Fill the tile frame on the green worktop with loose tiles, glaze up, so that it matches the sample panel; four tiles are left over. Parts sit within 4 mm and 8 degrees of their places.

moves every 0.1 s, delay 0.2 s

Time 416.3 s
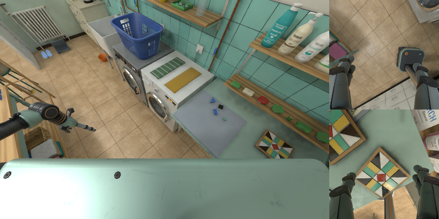C560 R689683241498600499519500402126t500426646i512574647m488574647e635566228 L372661312496600500600504499126t500575645i512426647m488426647e360565243

hold
hold
hold
hold
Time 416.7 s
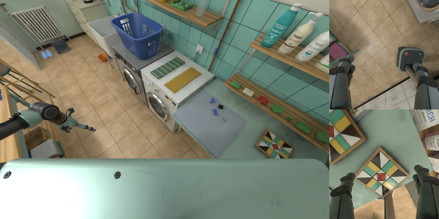C560 R689682241498600499519500402126t500425646i512574647m488574647e635564229 L372661312496600500600504499126t500575645i512426647m488426647e360565243

hold
hold
hold
hold
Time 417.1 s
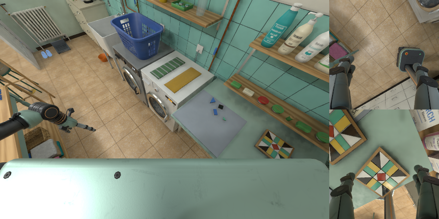C560 R689682241498600499519500402126t500425646i512574647m488574647e635564229 L372661312496600500600504499126t500575645i512426647m488426647e360565243

hold
hold
hold
hold
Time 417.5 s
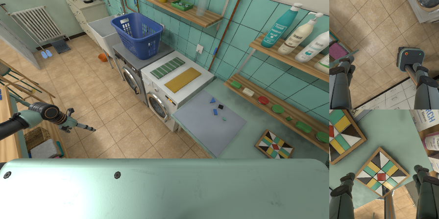C560 R689682241498600499519500402126t500425646i512574647m488574647e635564229 L372661312496600500600504499126t500575645i512426647m488426647e360565243

done
